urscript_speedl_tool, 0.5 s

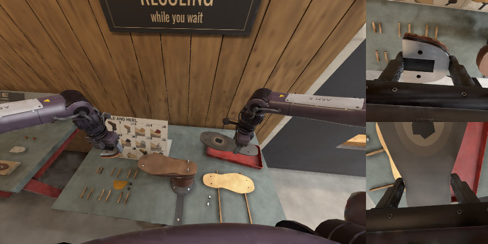R 273 546 342, 0 100 -1, 29 1 96, 77. L -339 522 300, 0 100 0, 99 0 -11, 71. Base. Camera 800, 0 74 68, 100 0 0

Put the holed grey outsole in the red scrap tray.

speedl(in_tool([-0.109, 0.132, 0.152, 0.00, 0.00, 0.00]), a=5) # right
rq_move(98) # right
speedl(in_tool([0.000, 0.001, 0.000, 0.00, 0.00, 0.00]), a=5) # left
rq_move(114) # left
set_base([0.000, 0.000, 0.000])
